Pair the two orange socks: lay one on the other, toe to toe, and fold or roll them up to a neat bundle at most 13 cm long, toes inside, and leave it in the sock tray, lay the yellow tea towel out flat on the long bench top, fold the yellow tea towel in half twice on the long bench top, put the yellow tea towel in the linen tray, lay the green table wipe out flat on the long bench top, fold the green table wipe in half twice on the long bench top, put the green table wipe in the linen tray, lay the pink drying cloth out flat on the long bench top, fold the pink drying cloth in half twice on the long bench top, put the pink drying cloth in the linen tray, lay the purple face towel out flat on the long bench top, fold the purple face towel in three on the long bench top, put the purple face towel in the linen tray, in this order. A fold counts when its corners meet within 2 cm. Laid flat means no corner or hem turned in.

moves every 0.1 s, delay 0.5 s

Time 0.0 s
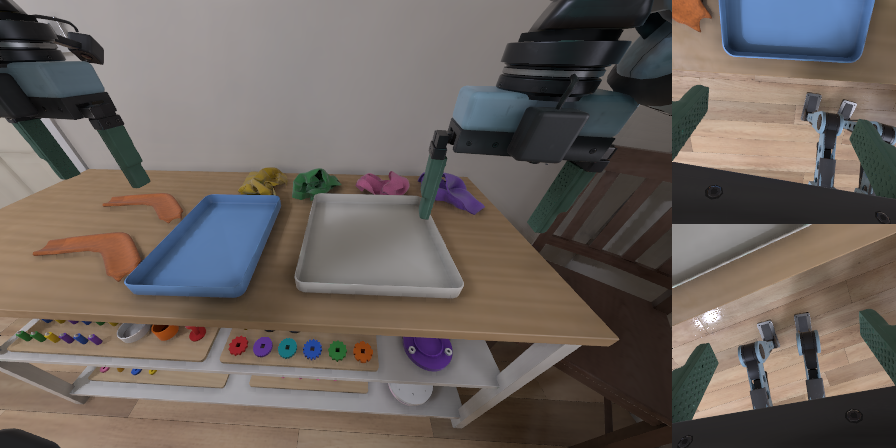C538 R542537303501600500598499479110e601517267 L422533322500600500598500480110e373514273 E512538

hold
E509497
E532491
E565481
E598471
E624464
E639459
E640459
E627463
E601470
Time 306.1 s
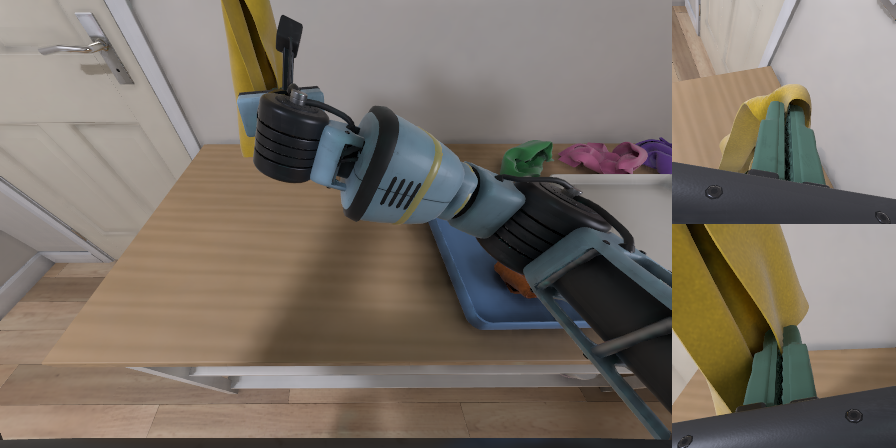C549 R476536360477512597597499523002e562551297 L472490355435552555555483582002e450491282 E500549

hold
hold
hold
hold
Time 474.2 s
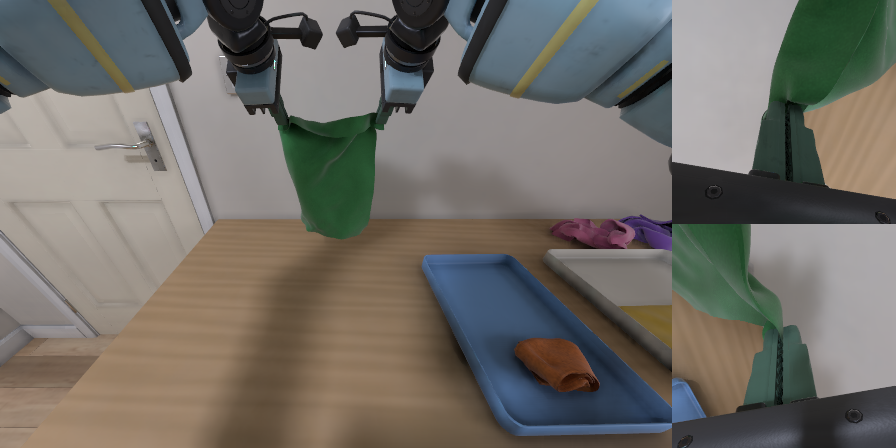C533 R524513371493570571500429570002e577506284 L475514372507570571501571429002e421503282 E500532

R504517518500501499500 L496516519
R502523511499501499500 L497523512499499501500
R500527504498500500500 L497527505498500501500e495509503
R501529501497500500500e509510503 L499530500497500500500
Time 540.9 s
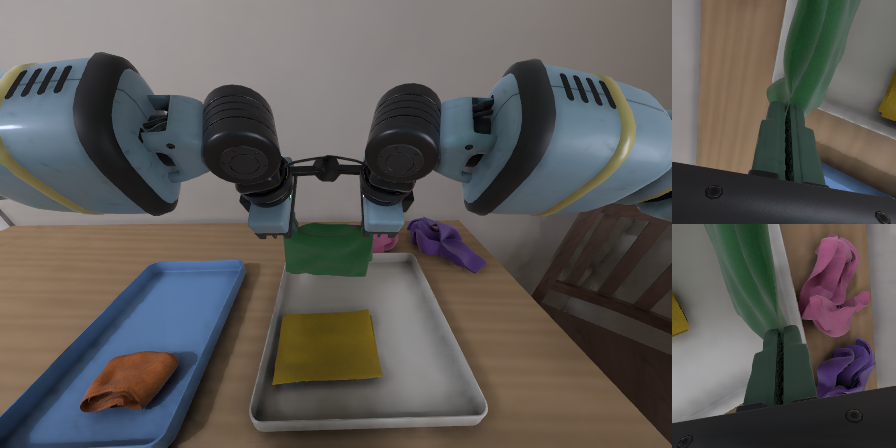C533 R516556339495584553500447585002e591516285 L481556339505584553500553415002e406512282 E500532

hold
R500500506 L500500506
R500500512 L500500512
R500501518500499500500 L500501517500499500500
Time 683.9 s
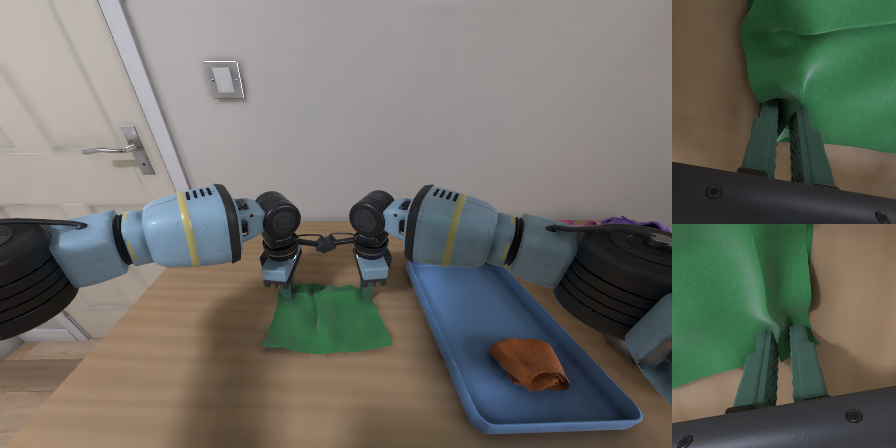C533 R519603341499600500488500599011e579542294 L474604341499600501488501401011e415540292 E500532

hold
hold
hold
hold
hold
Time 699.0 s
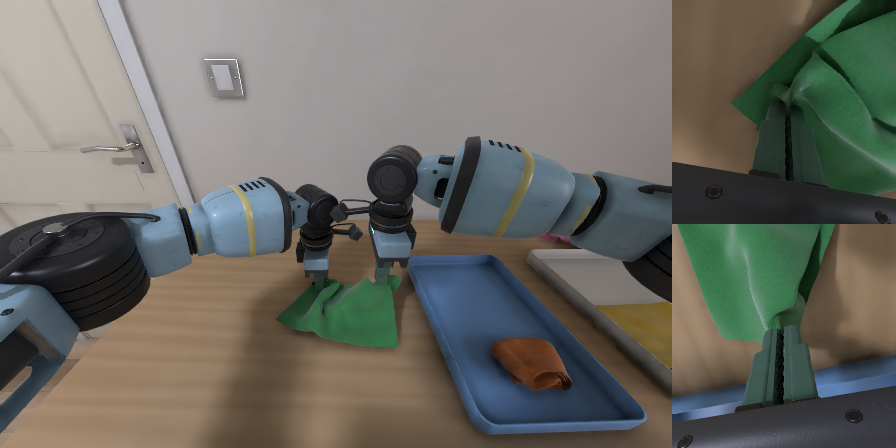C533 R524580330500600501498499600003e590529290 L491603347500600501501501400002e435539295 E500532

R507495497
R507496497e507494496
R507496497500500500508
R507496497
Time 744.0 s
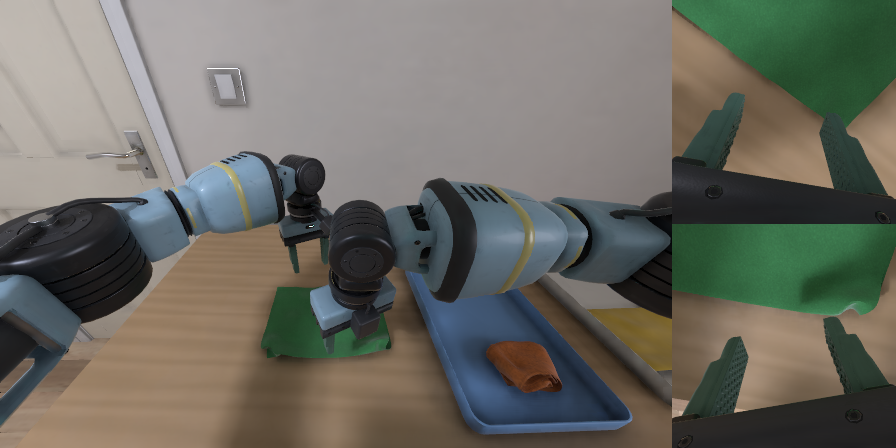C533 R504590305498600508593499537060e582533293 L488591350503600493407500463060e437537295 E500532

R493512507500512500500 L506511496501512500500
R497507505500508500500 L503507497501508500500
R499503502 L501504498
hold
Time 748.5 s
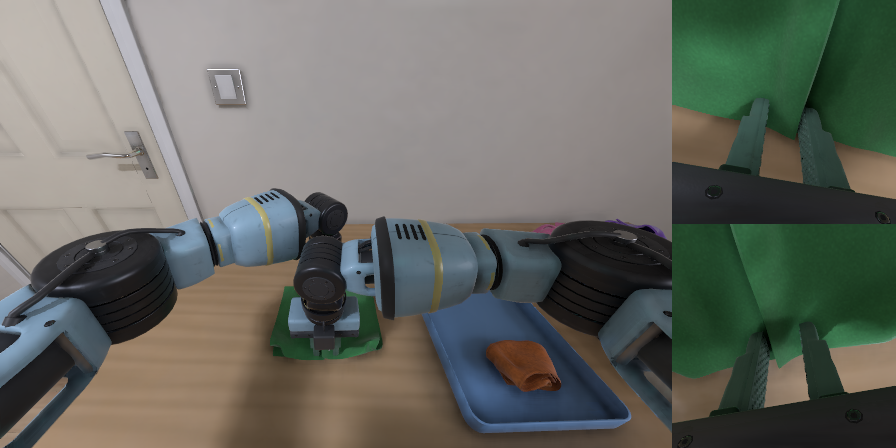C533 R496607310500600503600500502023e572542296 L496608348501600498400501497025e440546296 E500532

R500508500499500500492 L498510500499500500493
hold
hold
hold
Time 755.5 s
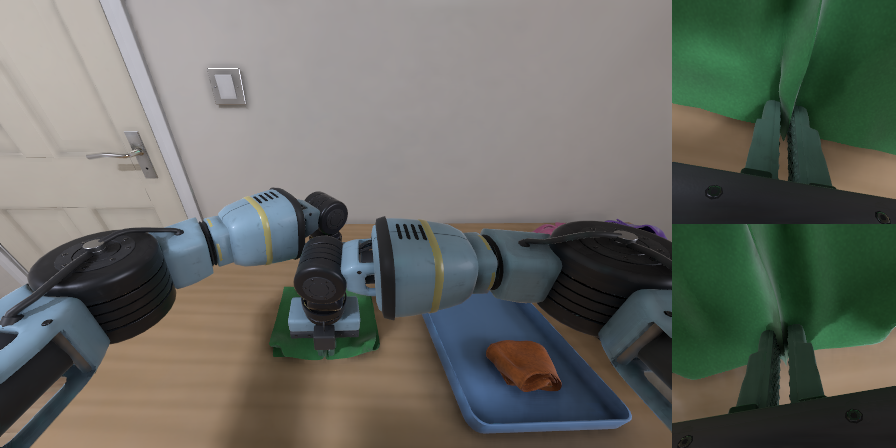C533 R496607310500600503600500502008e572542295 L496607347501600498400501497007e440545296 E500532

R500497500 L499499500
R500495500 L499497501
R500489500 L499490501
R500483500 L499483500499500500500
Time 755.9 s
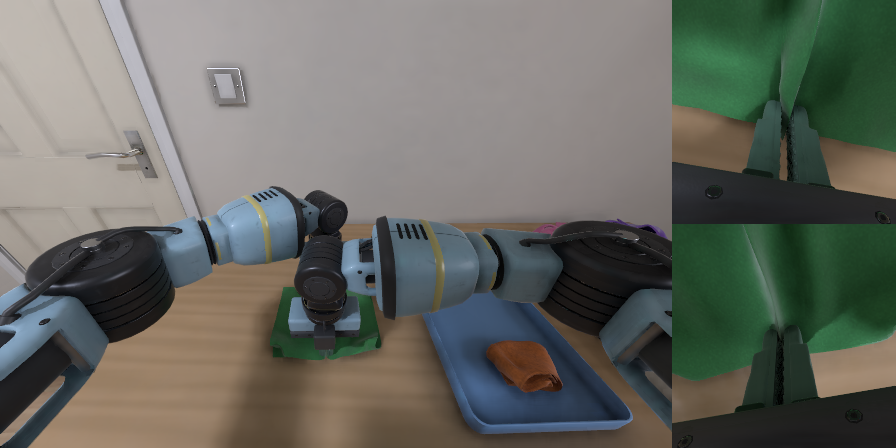C533 R496607310500600503600500502003e572542295 L496606347501600498400501497007e439545296 E500532

R500476499501500500500 L499477499
R500471499 L500472500499500500500e503483499
R500469500 L500469500499500500500
R500469501 L500470500499500500490
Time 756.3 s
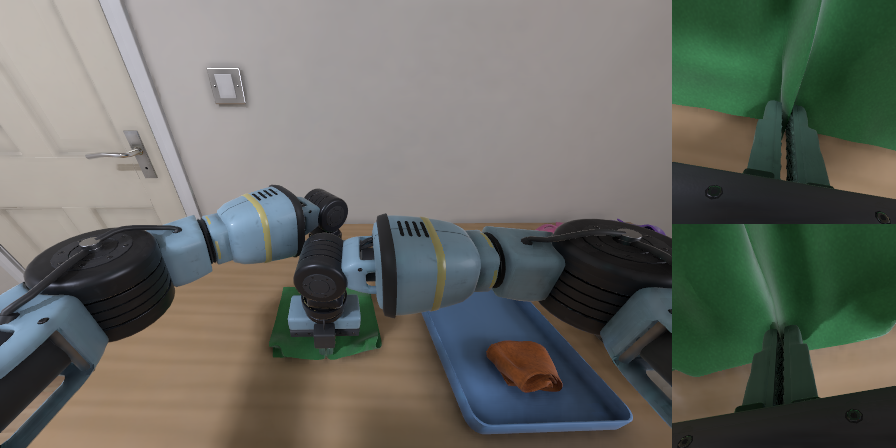C533 R496605310500600503600500502003e572541295 L495605347501600498400501497005e440544296 E500532

R500472500501499499500 L499472501499498500500
R501472501502496499500 L499473501499496499500
R504476502501492498500 L497475502499492498500
R507480505501488497500e501485497 L494479504499488497500
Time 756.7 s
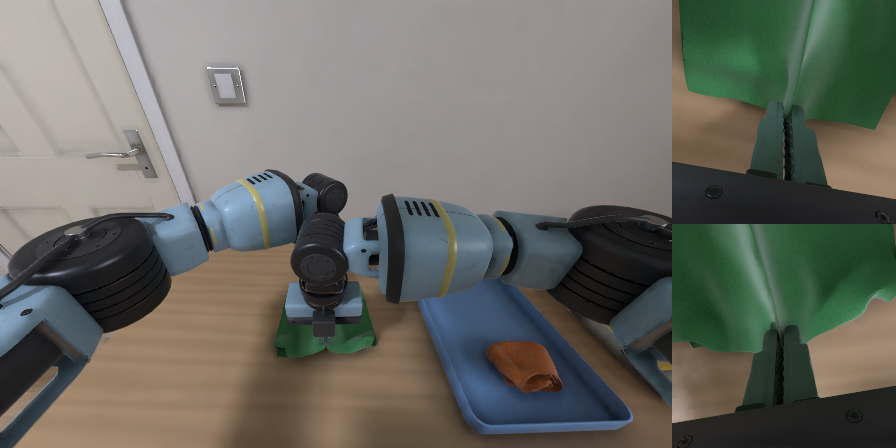C533 R496594310500600504600500502003e573535295 L495595347501600497400501497004e440538295 E500532

R510485508501486496500 L492483505499486496500
R511488509502486496500 L490488504500486496500
R510494508502486496500 L490494503501486496500
R509497509502486496500 L491497503501486496500
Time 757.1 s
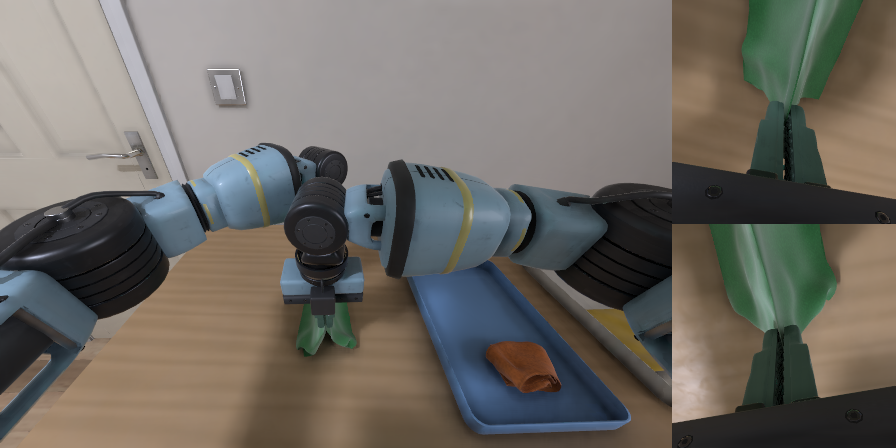C533 R497581310501600506600498508003e573529294 L494581348502600495400502491003e441533295 E500532

R508499509502486496500 L491499503502486496500
R509500510503486497500 L492500503502486496500
R508499511503486497500 L492500503502486496500e482496498
R508499511502486496500 L492500503502486497500
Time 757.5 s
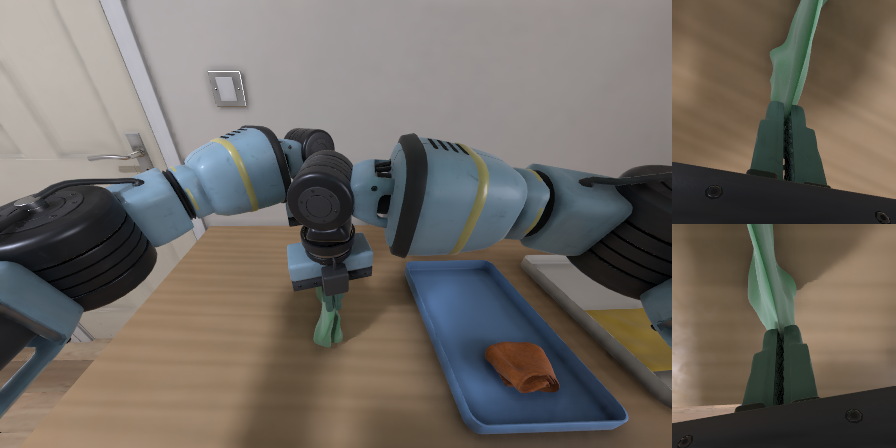C533 R501576313505599509596493526003e574526293 L491577349508600496404507473003e435532295 E500532

R508499512502486496500 L491499503502486497500
R507499512502486497500 L492498503502486496500
R507500513502487497500 L492499502502486496500
R507500514503487496500e503497498 L493500502503486497500
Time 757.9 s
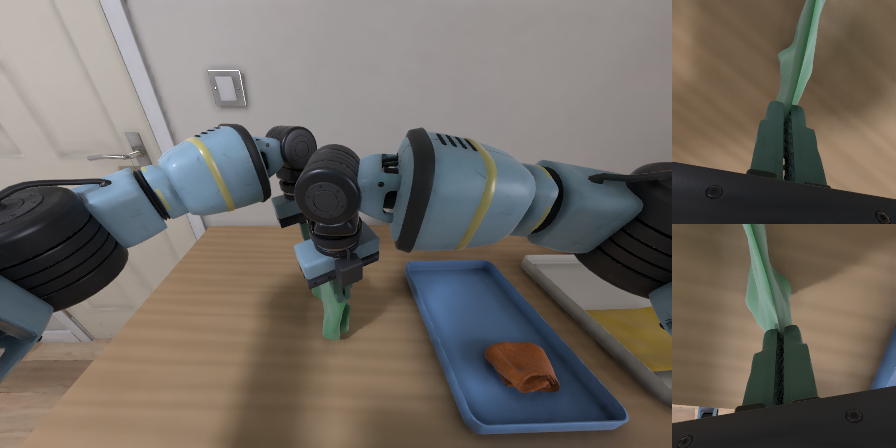C533 R505576317508599514588487546003e576526293 L488576351514599501412513454003e427531294 E500532

R507500514503486496500 L494500502503486497500e486498496
R506499514502486497500 L495500501502486497500
R505498515503486498500 L496497502503486497500
R504502514503486498500 L496503502503486499500
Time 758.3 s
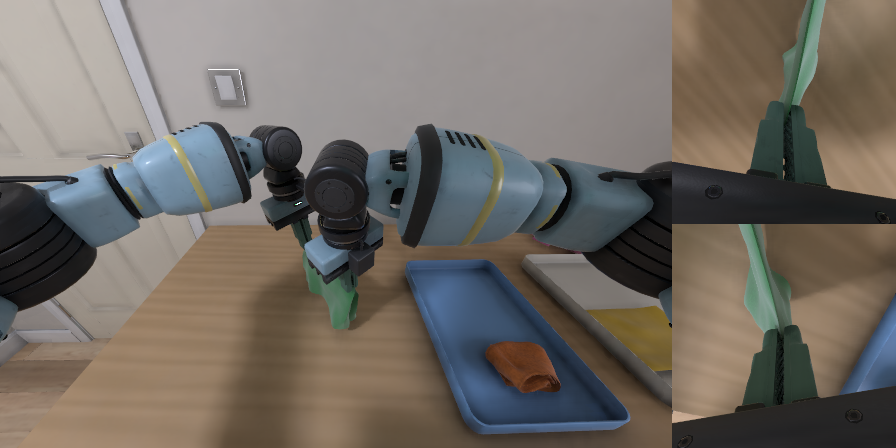C533 R508575322509598518576481563003e577526292 L484575352519598507425519437003e420531293 E500532

R503501515504486499500 L496501502503486499500
R503501516504486499500 L496500501503486499500
R503500516504486499500 L496501501504486499500
R502500517503486499500 L497501501504486499500
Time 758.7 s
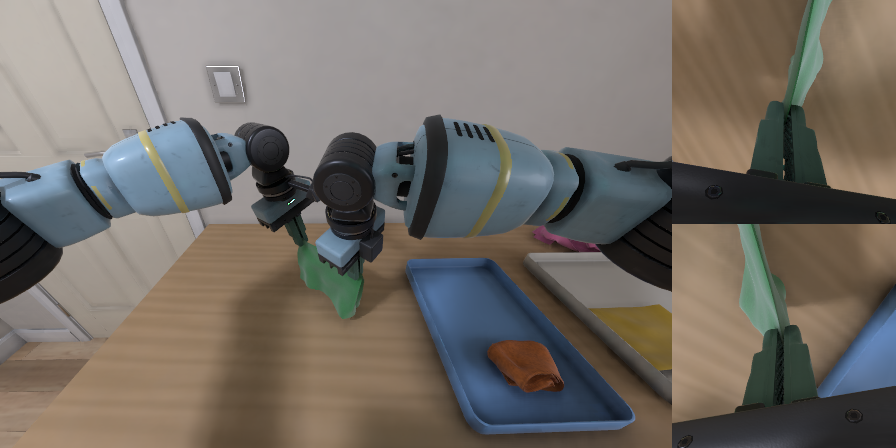C533 R511573329510596525558474577003e579523291 L482574352521596517443526422003e414529291 E500532

R503501518503486499500 L497501500503486499500
R503502518504486499500 L497501500503486499500e496494497
R503502518504486499500 L497501500503486499500
R503501517503486499500 L497501500504486499500
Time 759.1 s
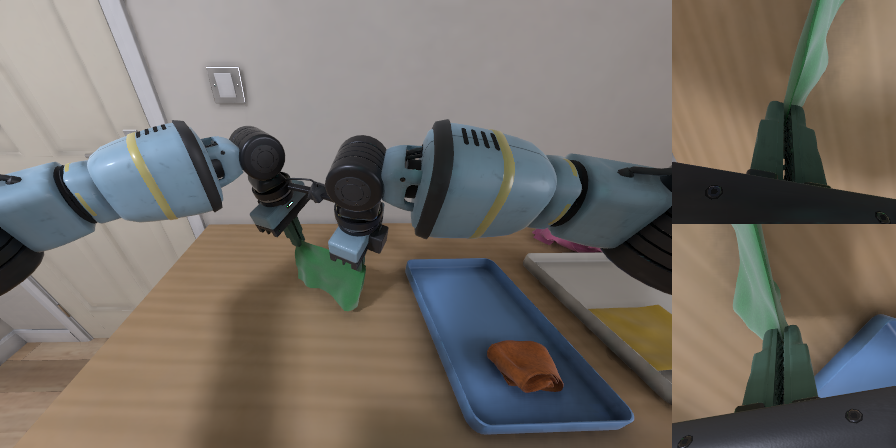C533 R513574336505595532540469586003e581525291 L480574353517595526461531413003e411528290 E500532

R502501518503485499500 L498503500503486499500
R502501518504486499500 L499502500503486498500
R502501514503490499500 L499501500503489499500
R501500509502493499500 L499500499502493500500
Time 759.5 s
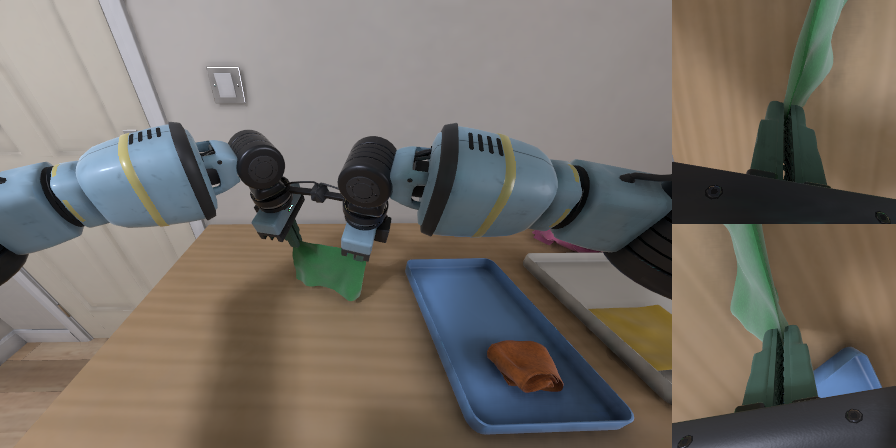C533 R514574343500593536523464591003e583527291 L479574353513594533478535409003e410526288 E500532

hold
R500500501 L500500500
hold
hold
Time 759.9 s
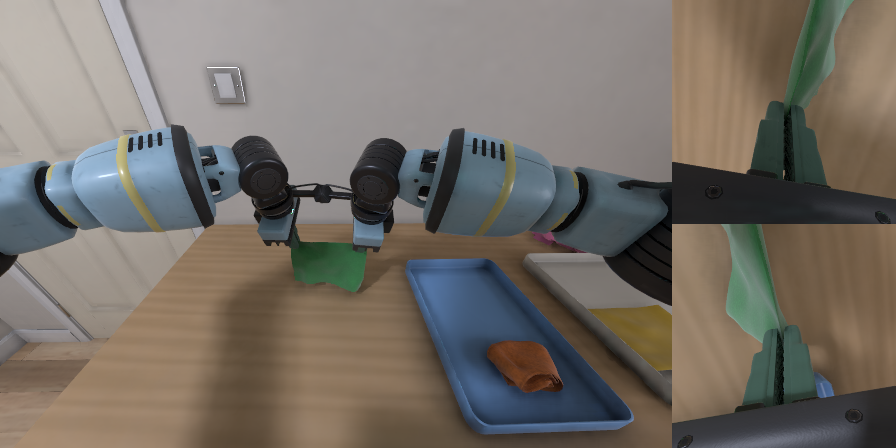C533 R515575350494591540503460592003e585529291 L478575353508592539498540408003e409526288 E500532

hold
R500500500
hold
hold
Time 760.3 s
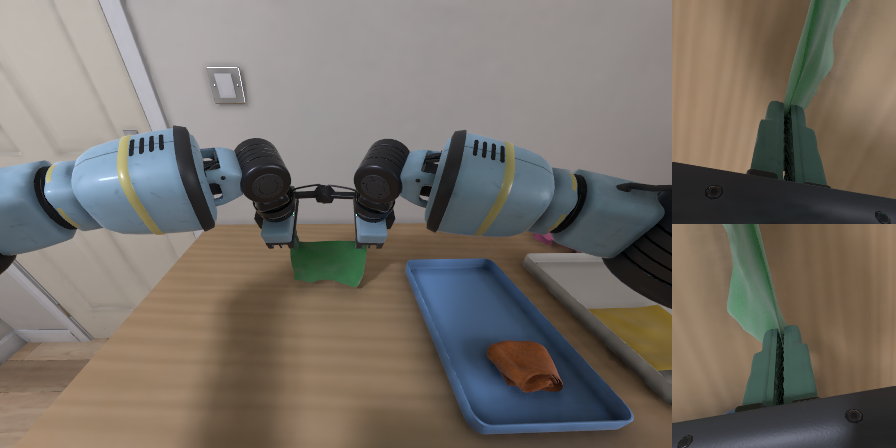C533 R515575352493591541499459591003e585529291 L478575353506591541501541409003e410526288 E500532

hold
hold
hold
hold
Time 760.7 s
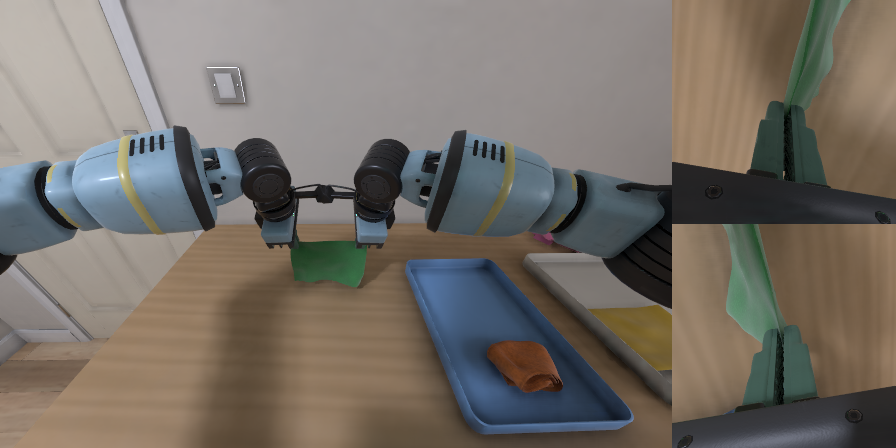C533 R515575352493591541499459591003e585529291 L478575353506591541501541409003e410526288 E500532

hold
hold
hold
hold
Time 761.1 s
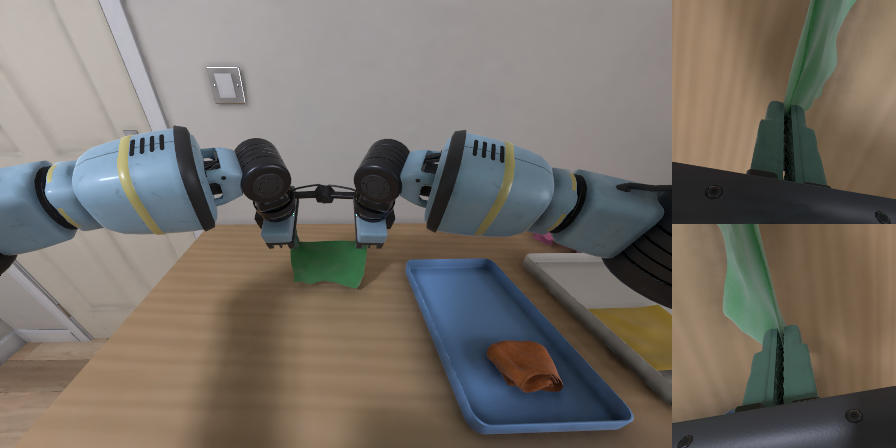C533 R515575352493591541499459591003e585529291 L478575353506591541501541409003e410526288 E500532

R500500500497500500500 L500500500497499499500
R500500500493499501500 L500500500493499499500
R500500500489499501500 L500501500489500499500
R500501500487500501500 L500500500487500499500
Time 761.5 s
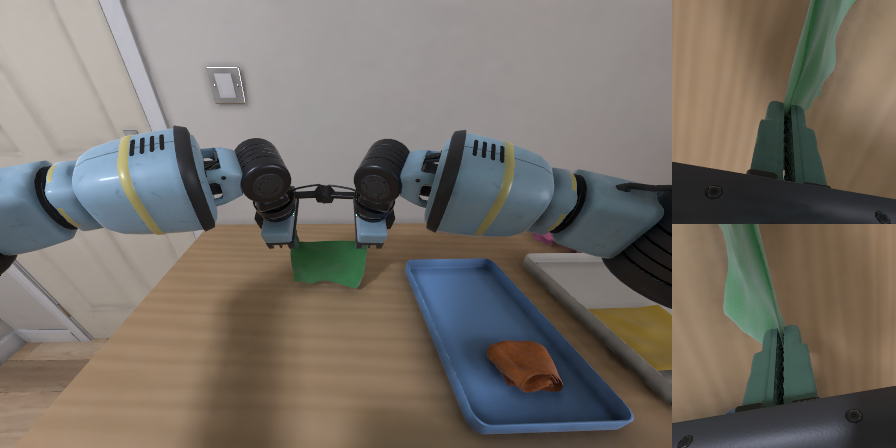C533 R515575352493591541499459591003e585529291 L478575353506591541501541409003e410526288 E500532

R499500500486500501500e483498504 L500500500486500499500
R500500500486500500500 L500499500486500499500
R500499500486500500500 L500499500487500499500
R500500500486500501500 L500499500487500499500e520501505
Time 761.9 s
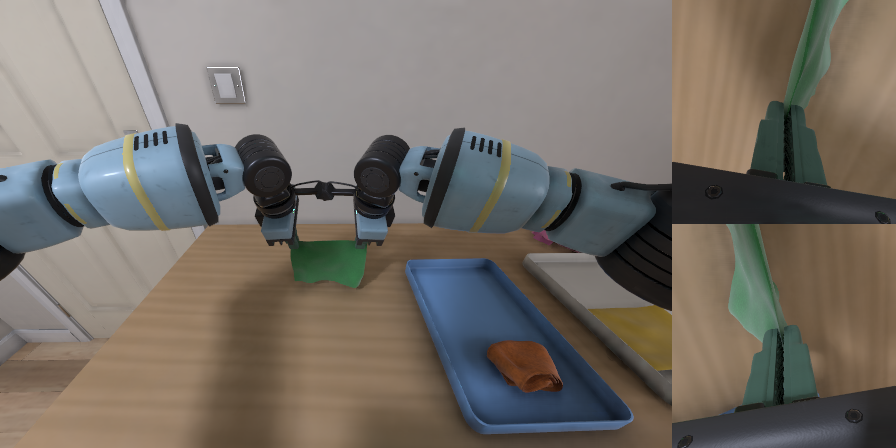C533 R515575352492595530499470595003e582530292 L478575352507595529502529404003e412526289 E500532

R500500500486500501500 L500499500486500499500
R500499500487500501500 L500499500487500499500
R499499500490500500500 L500500499490501500500
R499499500494500500500 L500499499493501500500
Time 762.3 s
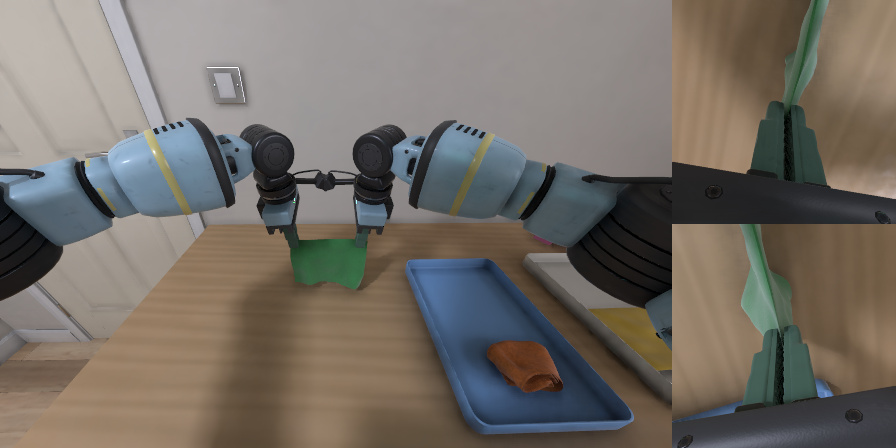C533 R515575352491599512499488599003e574530294 L478575352509599512502512401003e419528292 E500532

R500500499497500500500
hold
R500500500 L501500500500500500500
hold
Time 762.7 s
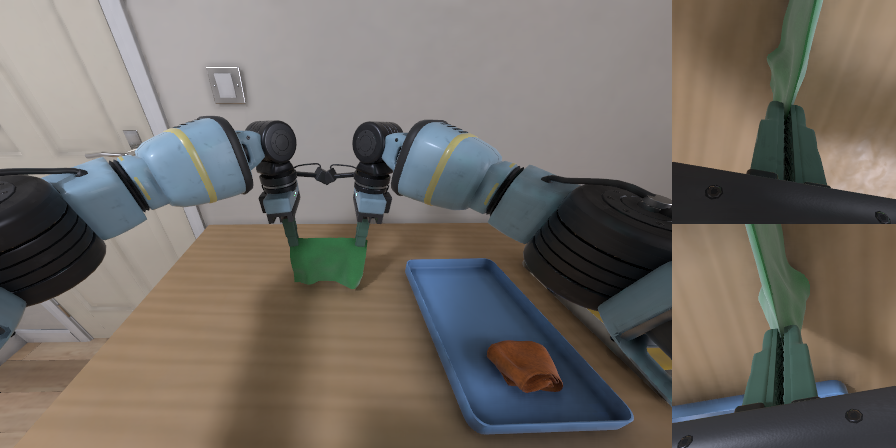C533 R515574352489599493499507600003e563531294 L478575352510599493502493400003e428529294 E500532

hold
hold
hold
hold
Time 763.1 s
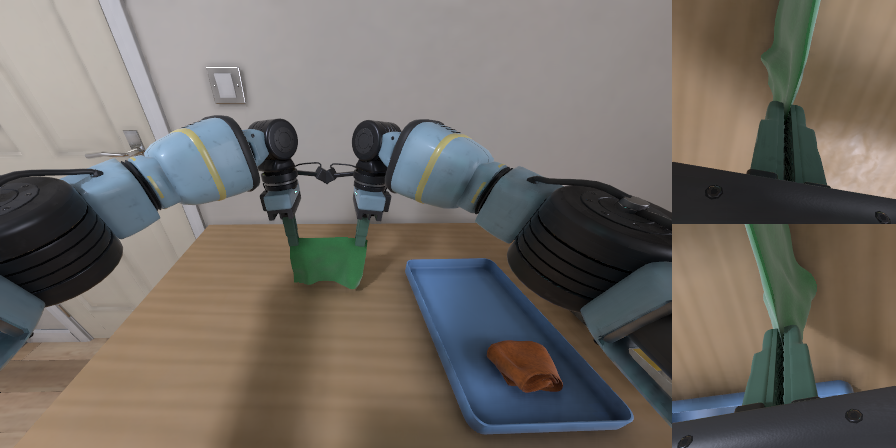C533 R515574352489599490499510600003e562532294 L478574352510599490501490401003e430529294 E500532

hold
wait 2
R500500501503500500500 L499501501503500500500
R500501502508500499500 L499501503507500501500
R500501502512500499500 L500501503511499501500
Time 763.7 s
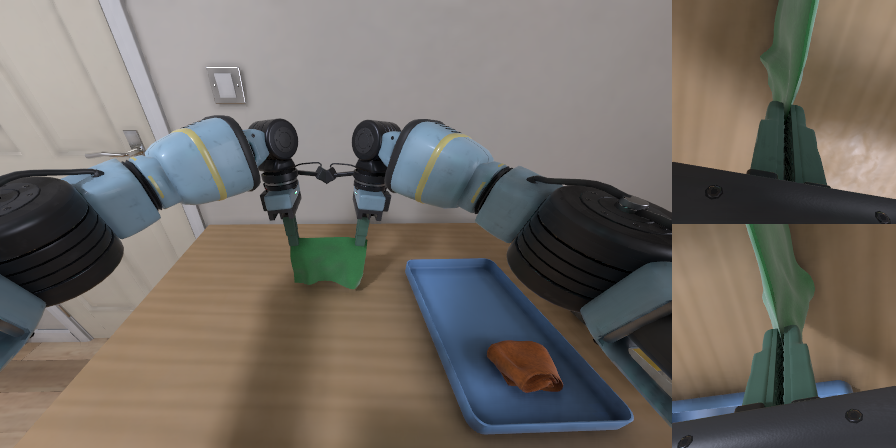C533 R515574352489599490499510600003e561532294 L478574352510599490501490401003e431529294 E500532

R500501502513500499500 L500501502514499502500e478492495
R500502502514500499500 L500502501515500502500
R500502501515500499500 L500503501514500501500
R500503499515500499500e522494496 L499503500514500501500
R500504497514500499500 L499504497515500501500
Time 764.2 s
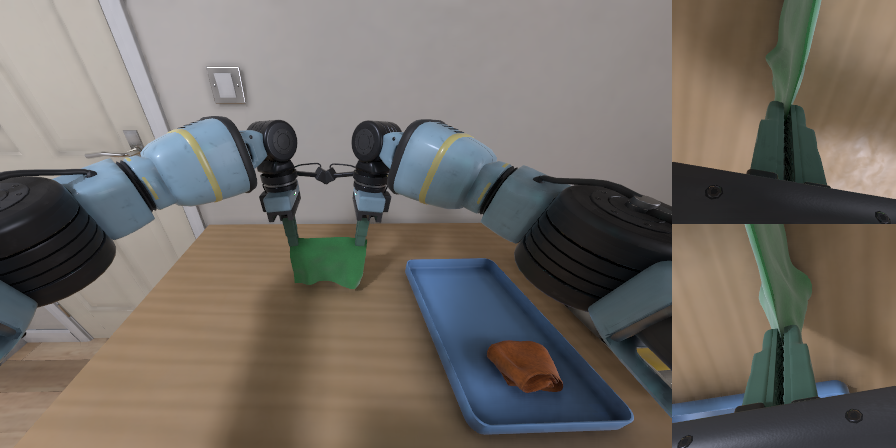C533 R515575353490600498499502600003e568531294 L478575353509600497502497400003e426529293 E500532

R500506493514500500500 L500505492515500500500
R500508488513500500500 L500507486513500500500
R500506483509499500500 L500506483509500500500
R500505480505499500500 L500505481505500500500
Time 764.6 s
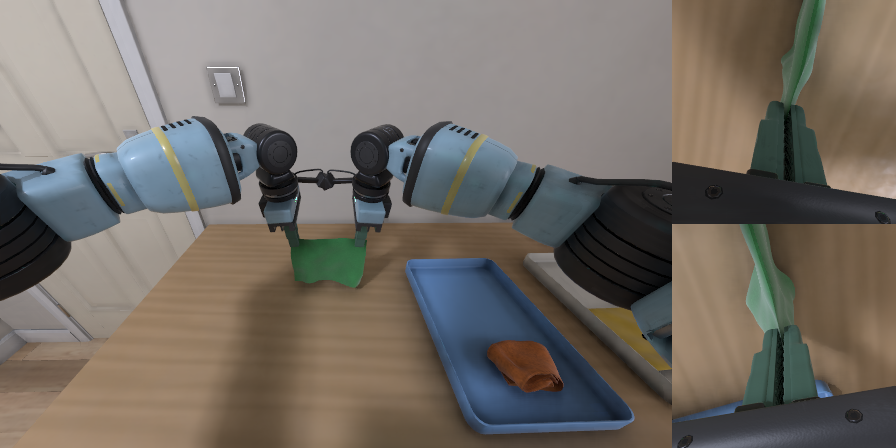C533 R515576353492597522499477597003e578530293 L478576354506597521502521402003e417526291 E500532

R500505480e510497496 L500505480
R501505480 L501505480501500500500
R501505479500500500500 L500506480e493497496
R501507479501500500500 L500506480
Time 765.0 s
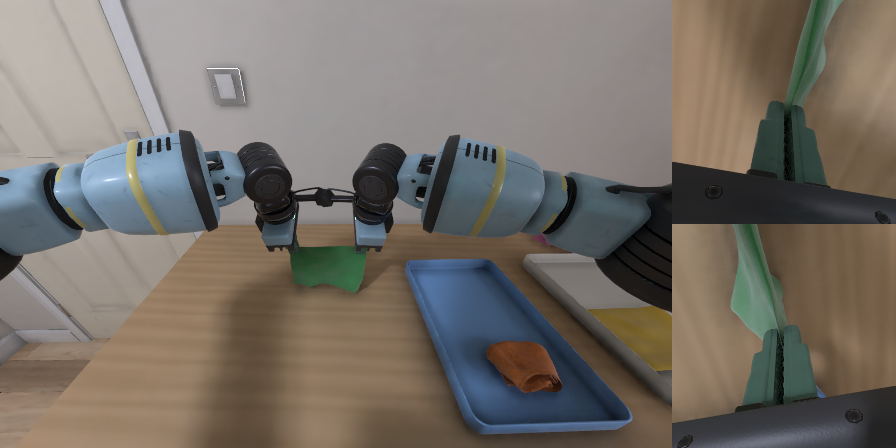C533 R515579349493592539499461592003e586530291 L478579349506592539502539408003e408526288 E500532

R501508480500500500500 L501508480
R501510482 L500511480
R501511483499500500500 L500512482499500500500
R500513483499500500500 L500513483
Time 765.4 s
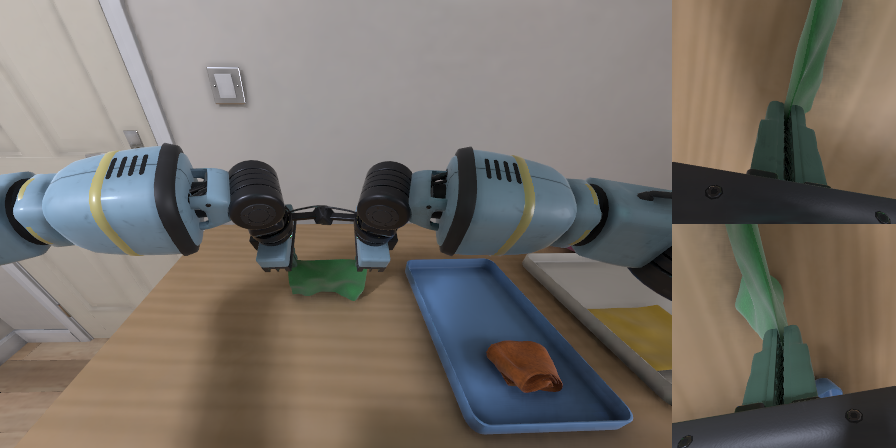C533 R515580341492591542499458591003e591529290 L478581341506591542502542409003e404525286 E500532

R500515483498500500500 L500515483498500500500
R500516484497500500500 L500516484498500500500
R500517485497500500500e501504500 L500516486497500500500e499504500
R500518486497500500500 L500517487496500500500
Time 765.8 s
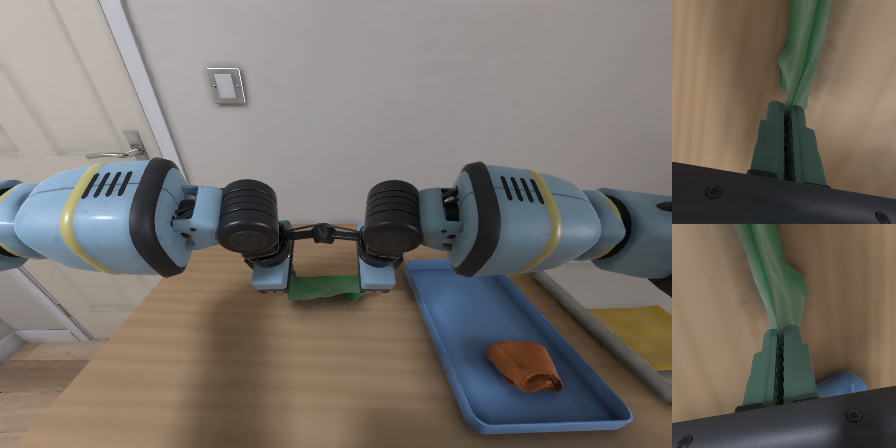C533 R516584332492590542499458591003e593531289 L478585332506591542502542409003e401526285 E500532

R500518487496500500500 L501518487496500500500
R501518487495500500500 L501519487496500500500
R501519487493500499500 L500519487494500500500
R500518487492500499500 L500518488492500500500
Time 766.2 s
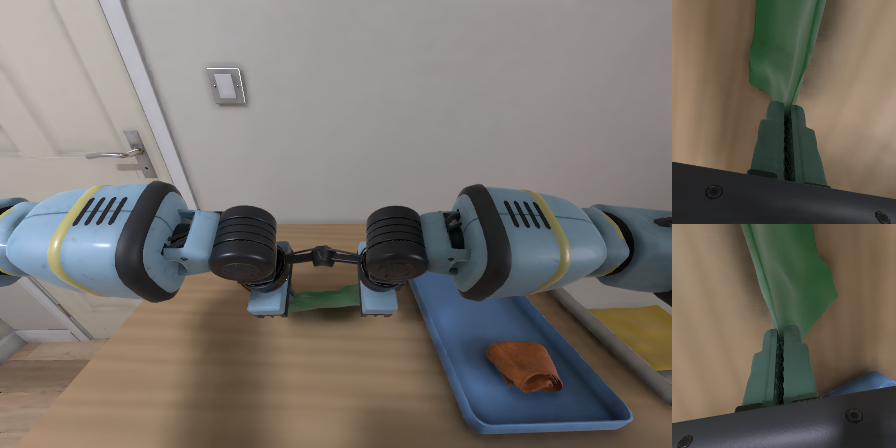C533 R516591325492592539499461592003e594533289 L478591325506592539502539408003e400529285 E500532

R499514490493500500500 L499514491493500500500
R500509493495500500500 L499509494495500500500
R500504497 L500504496
L500502498
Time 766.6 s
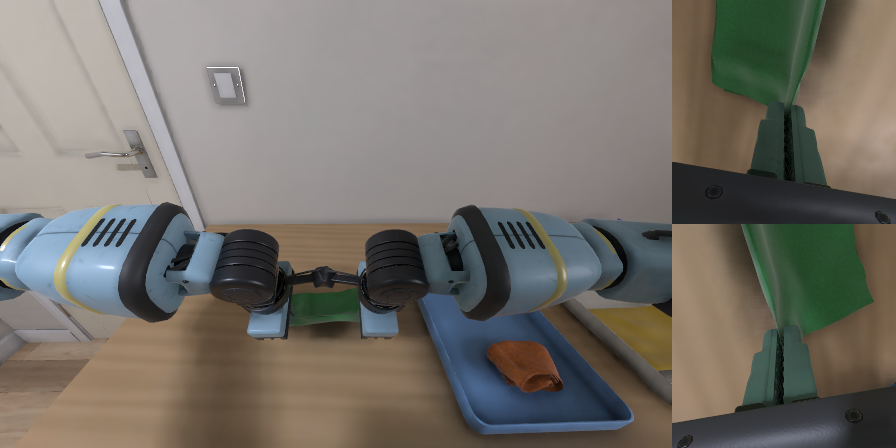C533 R516598319492594533499467594003e594537289 L478599319506594533502533406003e400532286 E500532

hold
hold
R500493503502500500500 L500494503501500500500
R500484507504500500500 L500486507503500501500e500490499
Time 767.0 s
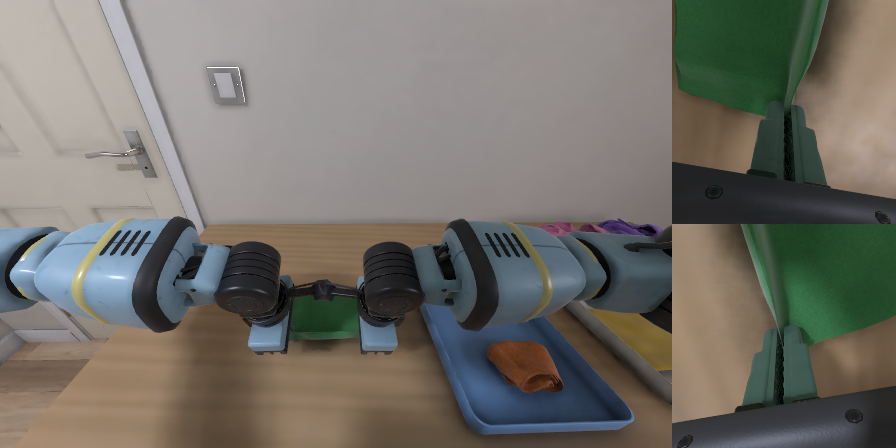C533 R516604315493597524499475597003e594540290 L478604316507597525502525403003e400535286 E500532

R500476511505500500500 L500477511505500501500
R500473514506500500500 L501472513506500500500
R500472517506500500500e500483498 L501470516506500500500
R501472518505500500500 L499471517505500500500
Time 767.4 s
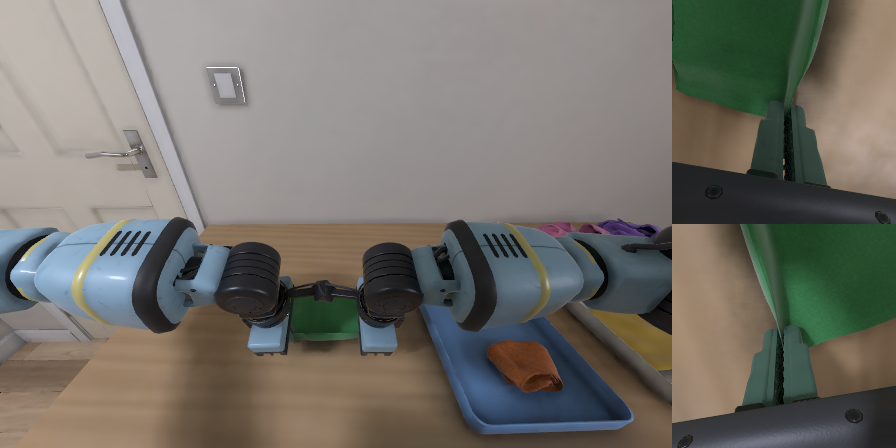C533 R516603316493596525499474597003e594539290 L478603316507597525502525403003e400534286 E500532

R500472518505500500500 L499472518505500500500e501484497
R500472519505500500500 L499472519505500500500
R499472519505500500500 L500472519505500500500
R499474519504500500500 L500474519505500500500
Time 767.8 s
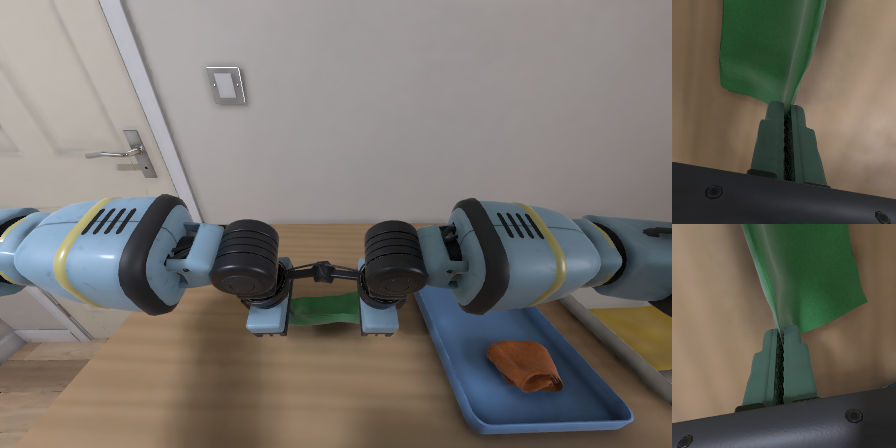C533 R516592321493594533499467594003e594533289 L478592321506594533502533406003e401529285 E500532

R499472520504500500500 L500471519505500500500
R499471519504500500500 L500472519504500500500
R500472519504500500500 L500473519504500500500
R501474518504500500500 L500475519504500500500e507489499
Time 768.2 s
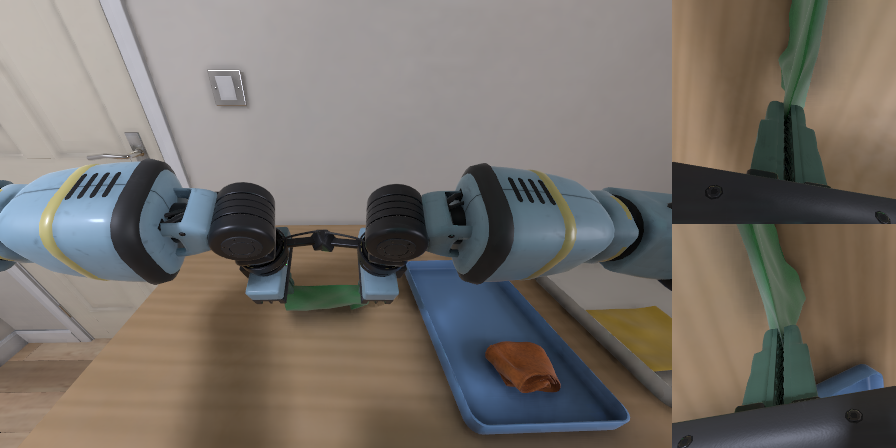C533 R516580331493591540499460591003e593528289 L478579331506591540502540408003e401524284 E500532

R501480514503500500500 L500480515
R500487510502500500500 L499486510502500500500
R500492505 L499492505
R500498501
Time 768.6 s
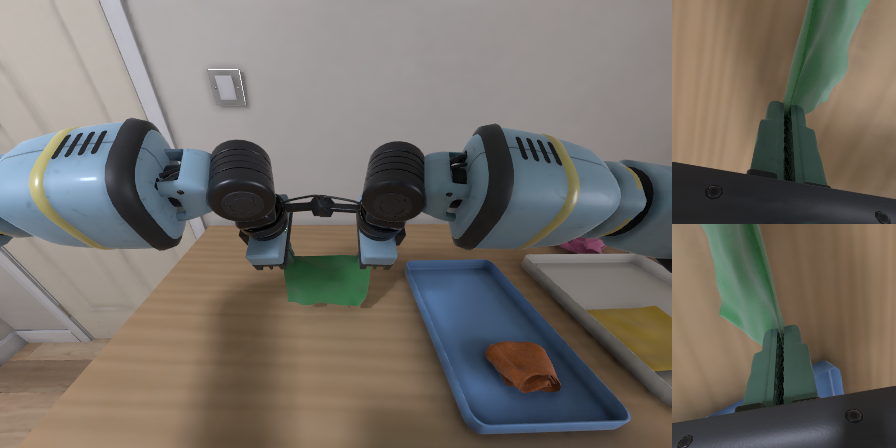C533 R515569338493589545499455589003e591524288 L478569338506589545502545411003e403520284 E500532

hold
hold
hold
hold
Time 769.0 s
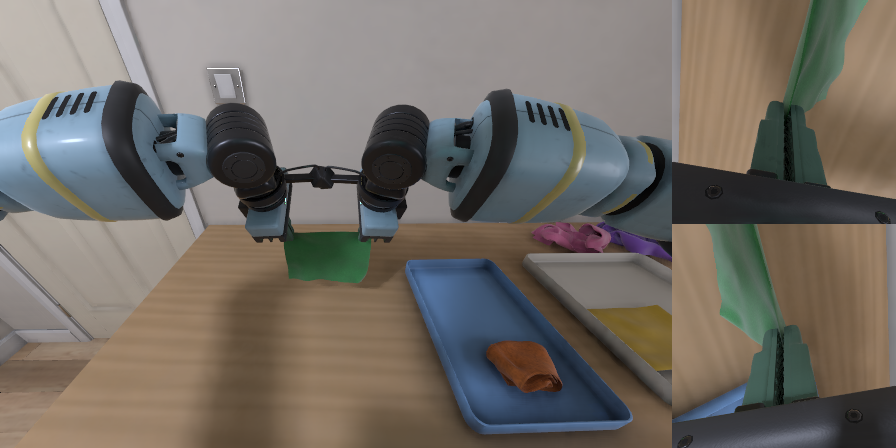C533 R515562342493588547499453588003e589521288 L478562343506588547502547412003e405517283 E500532

hold
hold
hold
hold
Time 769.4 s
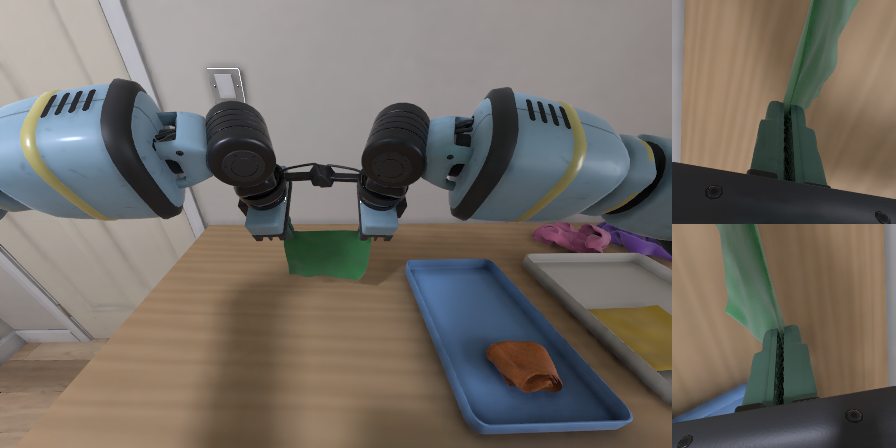C533 R516562342493588547499453588003e589521288 L478562343506588547502547412003e405517283 E500532

B500499500
B500497500
B500494500
B500492500
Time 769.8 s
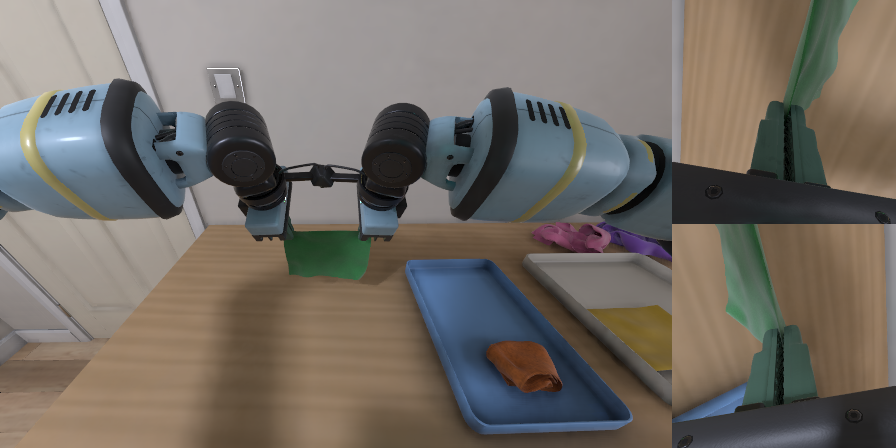C533 R516562342493588547499453588003e589521288 L478562343506588547502547412003e405517283 E500532

B500490500
B501488500
B501486501
B501484501
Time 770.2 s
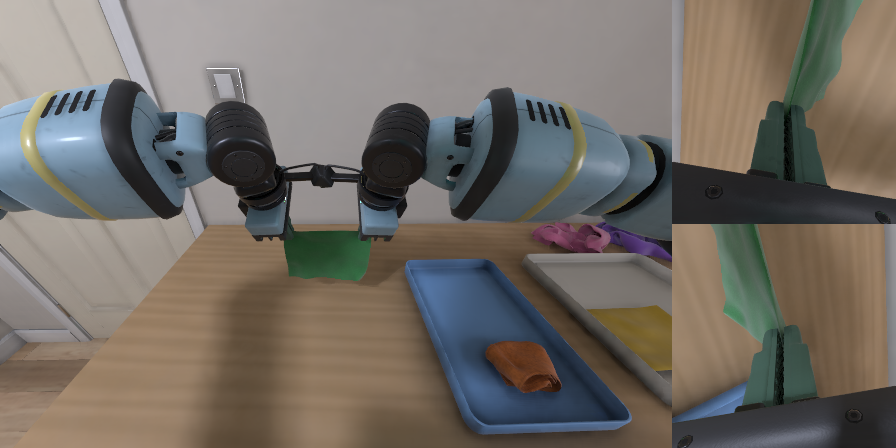C533 R516562342493588547499453588003e590521288 L478562343506588547502547412003e405517284 E500532

B501482500
B501480500
B500478501
B500477501
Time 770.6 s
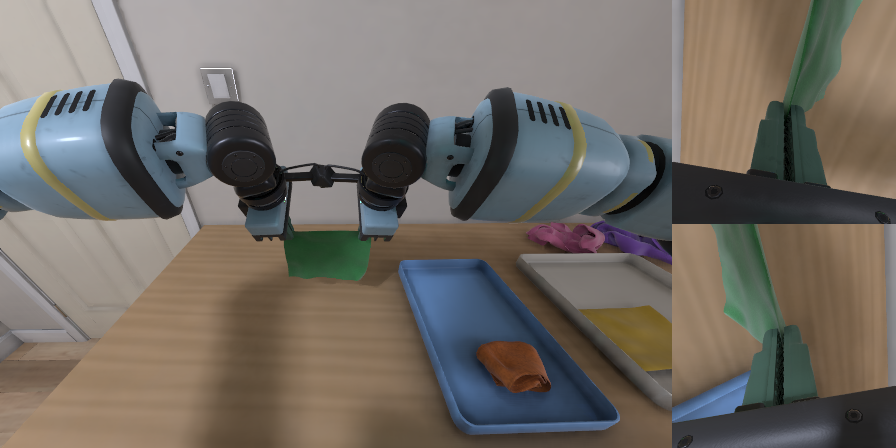C533 R516562342493588547499453588003e590521288 L478562343506588547502547412003e405517284 E500532

B501475500
B502473500
B501472501
B501470501
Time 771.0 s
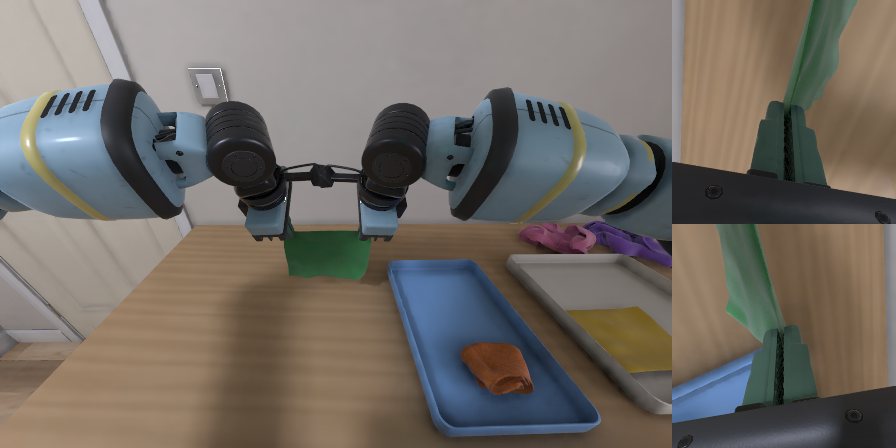C533 R516562342493588547499453588003e590521288 L478562343506588547502547412003e405517283 E500532

B501469501
B501468500
B501466500
B502465501
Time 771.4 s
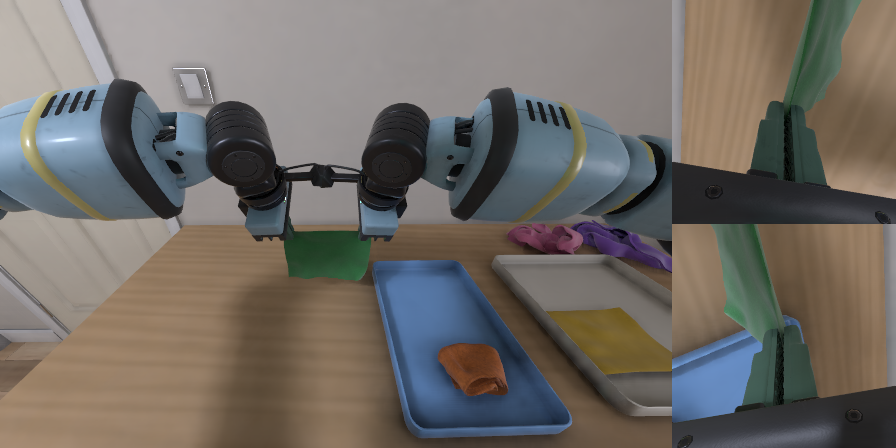C533 R516562342493588547499453588003e589521288 L478562342506588547502547412003e405517283 E500532

B502464501
B502463501
B501462501
B501461501
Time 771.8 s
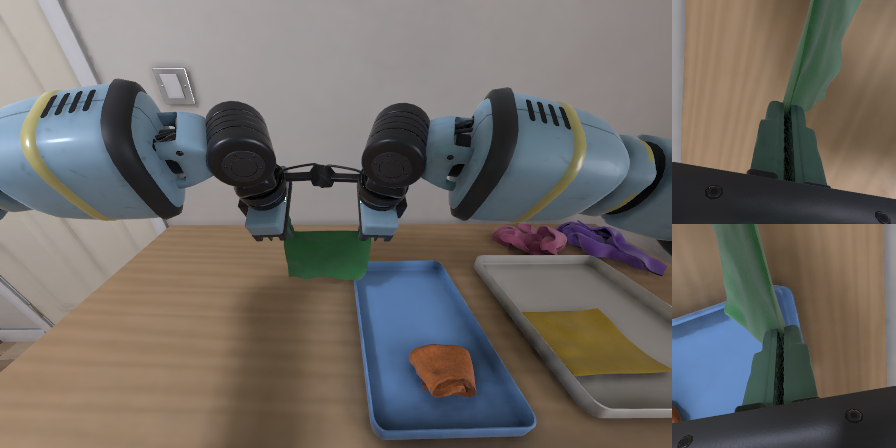C533 R516562342493588547499453588003e590521288 L478562343506588547502547412003e405517283 E500532

L500500500 B501461501
B502460501
B502460501
B502459501
